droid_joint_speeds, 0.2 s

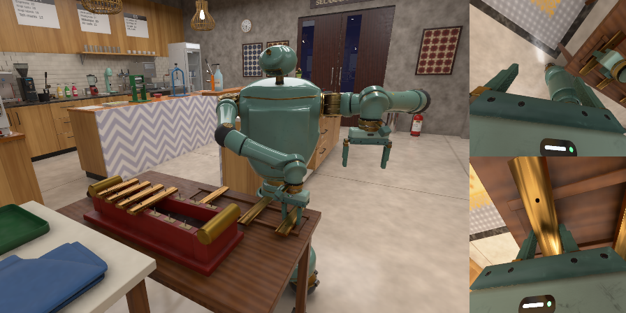R joints 90 -4 -104 70 108 -88 123, 492 70 20, 0 0 -100, -36 -93 0, 44. L joints 116 62 -94 113 138 -116 90, 467 300 242, -1 -1 -100, 0 -100 1, 110. Torso joints 230. Base. Camera 1352 42 555, -93 -20 -32, -20 98 -3

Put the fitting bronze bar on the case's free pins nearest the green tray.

[0.12, 0.04, 0.04, 0.14, 0.10, -0.08, 0.09, 0.69, 0.01, 0.01, 0.00, 0.02, 0.00, 0.00, 0.01, 0.00, 0.000, 0.000, 0.000, 0.00]
